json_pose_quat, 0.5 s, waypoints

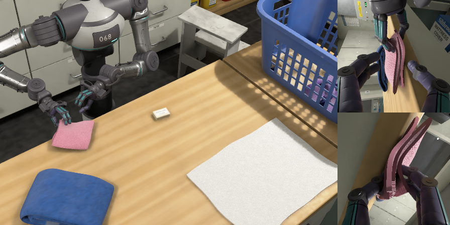R 282 -276 16, 97 10 -23, 15 53 83, 7, tips 0 -10 96, 8 10 98, -8 7 98. L 253 -202 33, 32 -93 -19, -6 18 -98, 32, tips 0 22 96, 8 -21 97, -8 -21 97. Camera 1234 -649 1076, -53 46 -71, 61 79 5
{"right": {"position": [0.282, -0.276, 0.016], "rotation": [0.522, 0.350, 0.703, 0.332], "gripper": 0.007, "thumb": [0.000, -0.010, 0.096], "index": [0.008, 0.010, 0.098], "middle": [-0.008, 0.007, 0.098]}, "left": {"position": [0.253, -0.202, 0.033], "rotation": [0.104, -0.129, 0.760, -0.628], "gripper": 0.032, "thumb": [0.000, 0.022, 0.096], "index": [0.008, -0.021, 0.097], "middle": [-0.008, -0.021, 0.097]}}

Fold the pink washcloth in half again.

{"right": {"position": [0.282, -0.276, 0.018], "rotation": [0.522, 0.351, 0.704, 0.331], "gripper": 0.000, "thumb": [0.000, 0.010, 0.085], "index": [0.008, -0.008, 0.089], "middle": [-0.008, -0.011, 0.089]}, "left": {"gripper": 0.033, "thumb": [0.000, 0.023, 0.096]}}
